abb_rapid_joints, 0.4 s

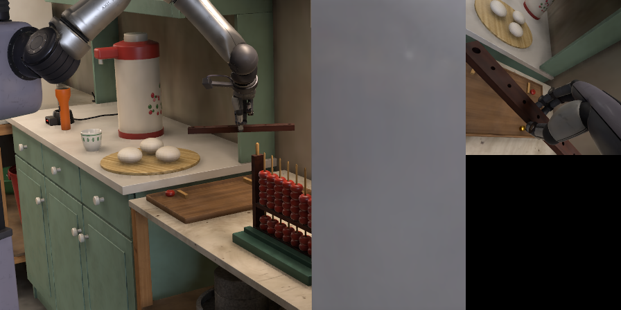R joints 140 24 -42 97 -115 55 53, 434 -403 218, 0 0 -100, 82 57 0, 19, tips 13 23 104, 20 54 105, 5 54 105, -8 36 47. Torso joints 828. Base. Camera -1053 -1510 628, 77 59 -25, 60 -80 -3
MoveAbsJ [140.4,23.7,-41.9,96.5,-114.9,54.5,52.6], vmax, fine, tool0;
g_MoveTo 18.6;
Set_thumb [12.5,22.7,104.3];
Set_index [19.7,53.8,105.4];
Set_middle [4.5,54.1,104.7];
Set_ring [-8.2,35.6,46.5];
Set_torso [827.9];
Set_base [0.0,0.0,0.0];

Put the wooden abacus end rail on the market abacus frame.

MoveAbsJ [147.5,21.3,-51.3,101.1,-112.8,53.3,60.2], vmax, fine, tool0;
g_MoveTo 4.0;
Set_thumb [14.6,43.8,97.1];
Set_index [18.1,42.4,101.6];
Set_middle [4.7,45.2,101.0];
Set_ring [-8.2,35.2,46.8];
